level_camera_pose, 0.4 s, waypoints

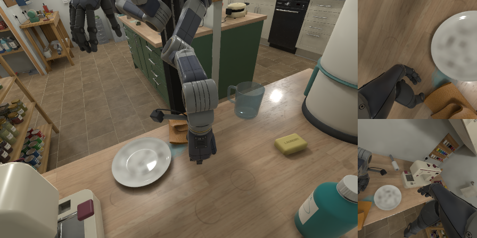R -208 121 494, 0 100 0, -33 0 -94, 96, tips 15 -12 123, 21 106 124, 4 106 125, -13 107 122, -28 104 102. L 5 439 375, -3 73 69, -3 -69 73, 29, tips 15 -25 124, 23 -69 125, 6 -70 125, -10 -40 66, -22 -39 60. Camera 487, -7 65 76, 99 10 0
R448530374500600500467500406096t500500500i500500500m500500500r500500500l500500500 L501610344497573569497431573029t500500500i500500500m500500500r500500500l500500500

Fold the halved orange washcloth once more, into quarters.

L490614351494575565493434575026t499500500i501501500m500502500l501500500
